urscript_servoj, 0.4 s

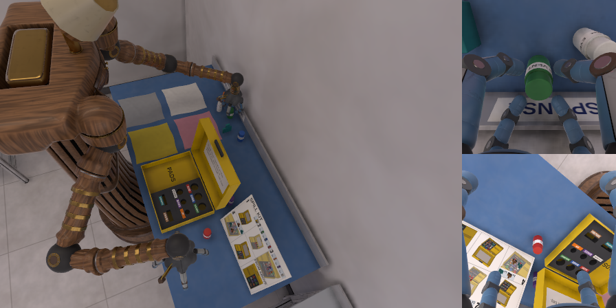R joints -53 -63 93 126 69 -108 -95, 268 -658 1140, 0 0 -100, 0 100 0, 195, tips 0 -110 179, 109 0 179, 0 109 179, -109 0 179. L joints 40 46 -72 74 43 -92 -9, 742 270 903, -1 0 -100, -82 58 1, 62, tips 0 41 179, 41 0 179, 0 -40 179, -41 0 179. Torso joints 534. Base. Camera 289 -859 2392, 21 46 -86, 97 -24 11
servoj([-0.9233, -1.0957, 1.6291, 2.2038, 1.2077, -1.8880, -1.6576]) # right
rq_move(0) # right
set_thumb([0.000, -0.110, 0.179]) # right
set_index([0.109, 0.000, 0.179]) # right
set_middle([0.000, 0.109, 0.179]) # right
set_ring([-0.109, 0.000, 0.179]) # right
servoj([0.7052, 0.7978, -1.2547, 1.2931, 0.7494, -1.5992, -0.1644]) # left
rq_move(175) # left
set_thumb([0.000, 0.041, 0.179]) # left
set_index([0.041, 0.000, 0.179]) # left
set_middle([0.000, -0.040, 0.179]) # left
set_ring([-0.041, 0.000, 0.179]) # left
set_torso([0.534])
set_base([0.000, 0.000, 0.0000])

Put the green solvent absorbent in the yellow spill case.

servoj([0.7061, 0.7953, -1.2560, 1.2927, 0.7458, -1.5942, -0.1647]) # left
rq_move(185) # left
set_thumb([0.000, 0.036, 0.179]) # left
set_index([0.036, 0.000, 0.179]) # left
set_middle([0.000, -0.035, 0.179]) # left
set_ring([-0.036, 0.000, 0.179]) # left
